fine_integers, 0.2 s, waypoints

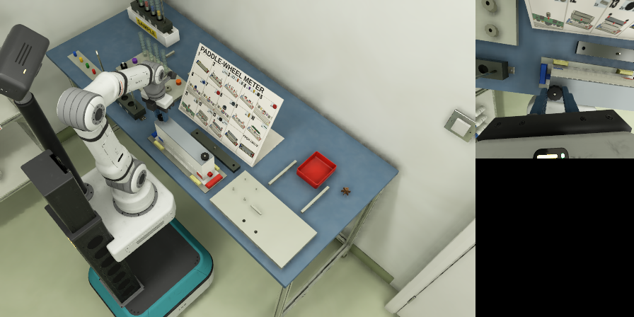R 305 117 121, 1 0 -100, 23 -97 0, 29. Base. Camera -207 -819 1356, 39 40 -83, 72 -69 0
30461,11702,12078,31168,3648,81,2903,0,0,0

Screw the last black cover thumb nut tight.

30465,11725,12093,31267,-2502,67,2068,6,13,-3
